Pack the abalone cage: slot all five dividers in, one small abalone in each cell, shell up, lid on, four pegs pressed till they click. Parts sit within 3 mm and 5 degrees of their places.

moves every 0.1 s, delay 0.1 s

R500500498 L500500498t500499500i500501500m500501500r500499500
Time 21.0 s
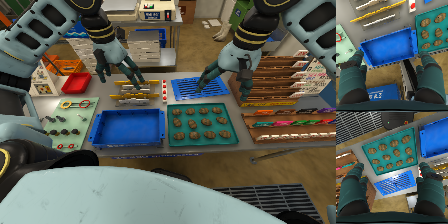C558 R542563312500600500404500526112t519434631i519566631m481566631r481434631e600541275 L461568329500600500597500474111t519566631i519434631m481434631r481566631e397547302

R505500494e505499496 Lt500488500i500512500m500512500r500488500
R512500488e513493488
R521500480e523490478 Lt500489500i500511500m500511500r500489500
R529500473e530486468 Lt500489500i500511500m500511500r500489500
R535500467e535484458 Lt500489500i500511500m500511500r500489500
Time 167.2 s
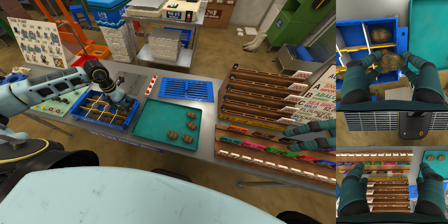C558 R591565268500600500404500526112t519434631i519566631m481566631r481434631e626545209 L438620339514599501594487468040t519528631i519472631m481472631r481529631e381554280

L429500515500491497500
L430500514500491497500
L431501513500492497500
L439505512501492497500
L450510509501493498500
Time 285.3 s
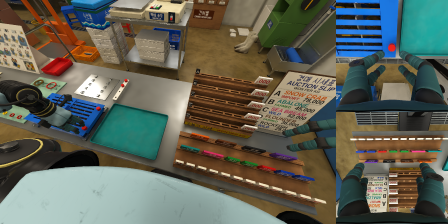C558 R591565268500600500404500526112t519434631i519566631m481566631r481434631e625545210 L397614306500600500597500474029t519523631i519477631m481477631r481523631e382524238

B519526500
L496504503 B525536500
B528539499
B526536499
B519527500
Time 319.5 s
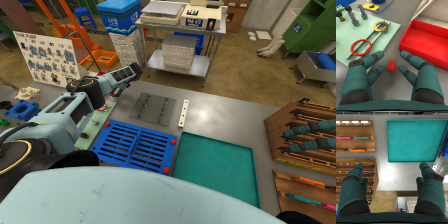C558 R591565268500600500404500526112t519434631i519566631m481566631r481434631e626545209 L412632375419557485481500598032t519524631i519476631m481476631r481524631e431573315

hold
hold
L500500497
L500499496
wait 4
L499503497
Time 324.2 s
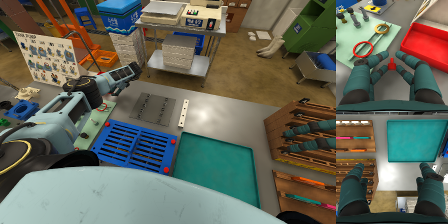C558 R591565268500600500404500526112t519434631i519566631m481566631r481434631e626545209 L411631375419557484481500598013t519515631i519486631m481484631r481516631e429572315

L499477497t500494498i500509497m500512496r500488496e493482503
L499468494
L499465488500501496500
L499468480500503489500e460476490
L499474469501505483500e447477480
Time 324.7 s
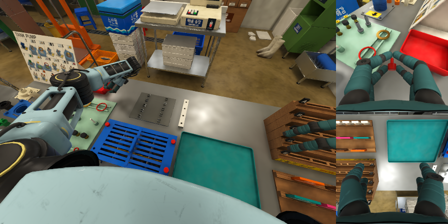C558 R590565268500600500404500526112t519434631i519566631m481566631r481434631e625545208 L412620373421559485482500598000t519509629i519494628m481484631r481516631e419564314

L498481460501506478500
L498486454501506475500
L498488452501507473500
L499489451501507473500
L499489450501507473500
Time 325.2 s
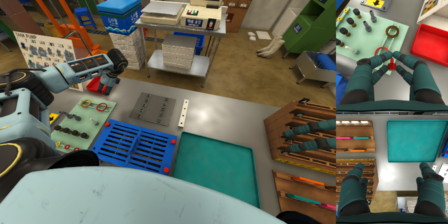C558 R591565268500600500404500526112t519434631i519566631m481566631r481434631e626545209 L412614357442581494492502600000t519509629i519494628m481484631r481516631e394556298

L499490450501507473500
L499491450501507473500
L499492451500507473500
L499494451499508474500
L499496451498508475500
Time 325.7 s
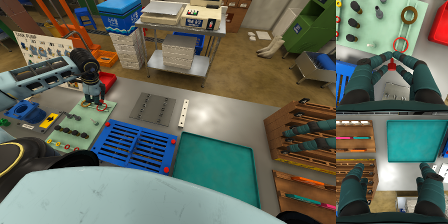C558 R591565268500600500404500526112t519434631i519566631m481566631r481434631e626545209 L412611337476597500504501600000t519509629i519494628m481484631r481516631e379549273

L499499451497509476500
L499501452496509477500
L499503452495510477500e499492450
L499504452495510478500e502496453
L499505452495510478500
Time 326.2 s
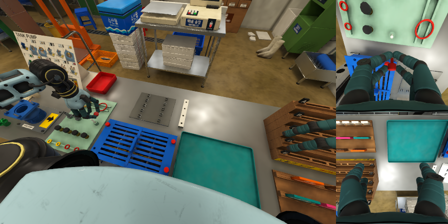C558 R591565268500600500404500526112t519434631i519566631m481566631r481434631e626545209 L412611318508600496518503598000t519509629i519494628m481484631r481516631e376544248

L499505452495510478500
L499505452494510478500
L499506452494510479500
L498506453495510479500
L498509458496509481500e507502478
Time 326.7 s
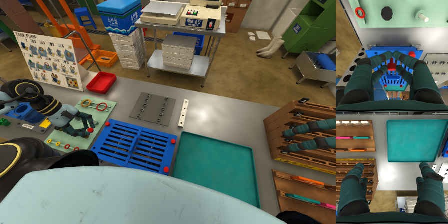C558 R591565268500600500404500526112t519434631i519566631m481566631r481434631e626545209 L413613298536592485532503595000t519509629i519494628m481484631r481516631e379542232

L498513468497507485500e504504488
L499517479497504491500e500504499
L499519488e498505504
L499516494499501499500e497503507
L500510497
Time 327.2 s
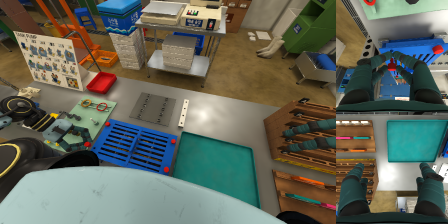C558 R591565268500600500404500526112t519434631i519566631m481566631r481434631e626545209 L413619288549584479539500592000t519509629i519494628m481484631r481516631e380543228

L500505499
L500502499
hold
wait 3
L500500500
hold
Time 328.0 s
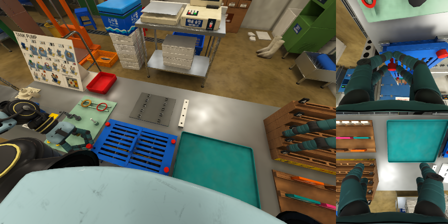C558 R591565268500600500404500526112t519434631i519566631m481566631r481434631e626545209 L413621288549585478540501592000t519509629i519494628m481484631r481516631e380543229

L500501500
L500501500
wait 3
L500501499t500497499i500505498m500516494r500484494
L500504499t500495498i500507497m500518493r500482493
L500506499
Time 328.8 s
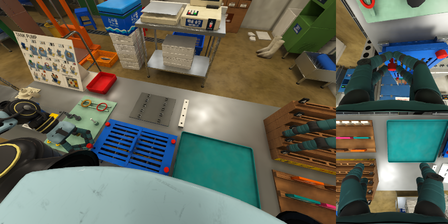C558 R591565268500600500404500526112t519434631i519566631m481566631r481434631e626545209 L413621288549585478540501592000t519508629i519495628m481485631r481516631e380543229

L500507500
L500507500
L500507499
L500507499
L500507499
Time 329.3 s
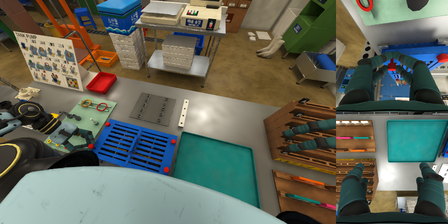C558 R591565268500600500404500526112t519434631i519566631m481566631r481434631e626545209 L413624288549585478540501592000t519508629i519495628m481485631r481516631e379544231

L500507499
L499507499
L499508499
L499507499
L500505499
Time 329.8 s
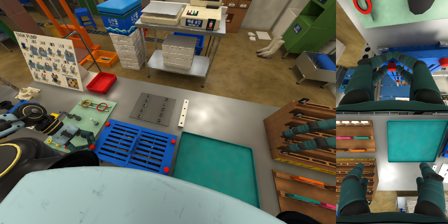C558 R591565268500600500404500526112t519434631i519566631m481566631r481434631e626545209 L413626288549584478540501592000t519508629i519495628m481485631r481515631e379544232

L500500499500500500500
hold
hold
Lm500518492
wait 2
Lt500496498i500507497m500519492r500481492
L499502500t500491495i500513492m500526487r500474487
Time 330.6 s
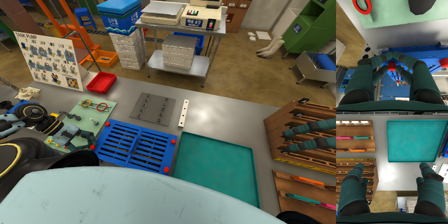C558 R591565268500600500404500526112t519434631i519566631m481566631r481434631e626545209 L413627288549584478540501592000t519508629i519496628m481485631r481515631e379544232

L499504500i500514492
L499506500m500527487r500473487
L500507500
L500508500
L499509500
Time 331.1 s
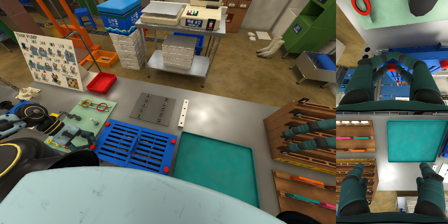C558 R591566268500600500404500526112t519434631i519566631m481566631r481434631e626545210 L413628288549584478540501592000t519507628i519496627m481485631r481515631e378544234

L499508500r500474487
L499507499
hold
L499501500500500500500
hold
hold
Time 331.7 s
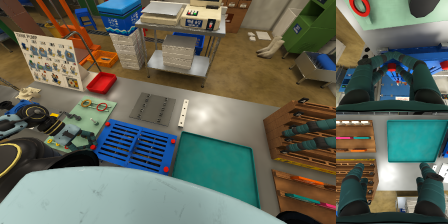C558 R591566268500600500404500526112t519434631i519566631m481566631r481434631e626545210 L413628288550584477540501592000t519507628i519496627m481485631r481515631e378544234

L499501499501500501500m500527486
hold
hold
L499500499500500500500
hold
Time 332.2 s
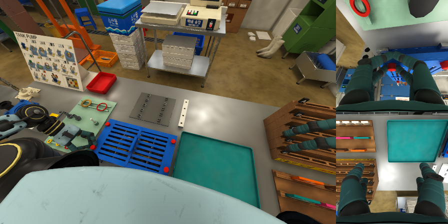C558 R591565268500600500404500526112t519434631i519566631m481566631r481434631e626545209 L413628288550584478540501591000t519507628i519496627m481485631r481515631e379544233

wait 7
Lt500493496i500512493m500525487r500475487
Lt500500499i500502498m500515493r500485493
Lt500511502i500488502m500500498r500500498
Lt500515503i500481504m500493500r500508500
Lm500492500r500508500
L500500499m500492500r500507500
Lm500496500r500503500
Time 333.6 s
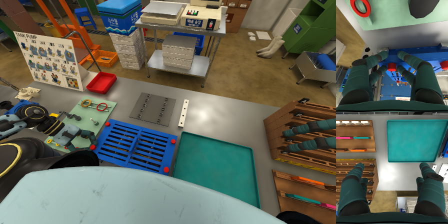C558 R591565268500600500404500526112t519434631i519566631m481566631r481434631e626545209 L413628288550584478540501591022t519521630i519482630m481480631r481521631e379544233

Lm500499500
L500498499m500501500
L500492499501500501500
L500483499
L501472499
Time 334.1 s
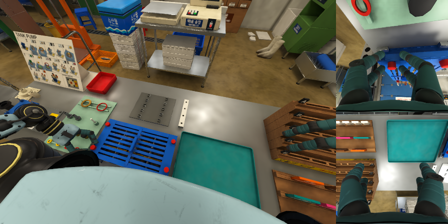C558 R591565268500600500404500526112t519434631i519566631m481566631r481434631e626545209 L413625288549584478540500591029t519523631i519478631m481477631r481524631e379543232

L504465502501500502500t500505500i500494500m500495500r500504500
L510462510503502506500e501497497
L519464519506504511500r500504500e498500508
L528470529509507516500t500502500i500498500e492502524
L535475537511509520500e487504541
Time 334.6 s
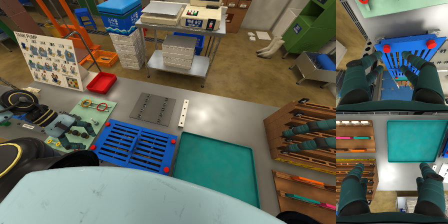C558 R591565268500600500404500526112t519434631i519566631m481566631r481434631e626545210 L418611294538590482544500590039t519528631i519472631m481472631r481528631e380541231

L538478541513509523500
L539480541514509523500
L536482537513508521500
L531484532512507517500
L523488524509506513500
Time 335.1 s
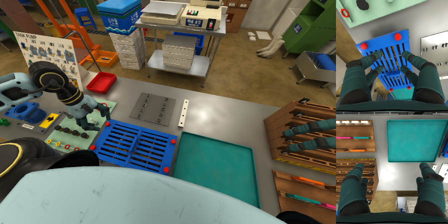C558 R591565268500600500404500526112t519434631i519566631m481566631r481434631e626545209 L432603310507600495555501583040t519528631i519472631m481472631r481528631e376544255

L516492516506504508500
L509496508504502504500
hold
hold
L499500499500500500500
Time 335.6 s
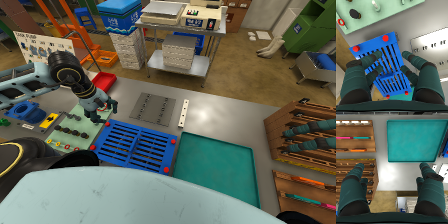C558 R591565268500600500404500526112t519434631i519566631m481566631r481434631e626545209 L436601314499600501558500582040t519528631i519472631m481472631r481528631e377546265

hold
hold
hold
hold
hold
hold
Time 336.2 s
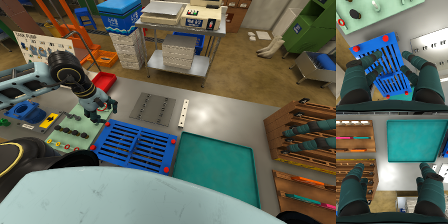C558 R591565268500600500404500526112t519434631i519566631m481566631r481434631e626545209 L436601314499600501558500582040t519528631i519472631m481472631r481528631e377546265

hold
hold
hold
hold
hold
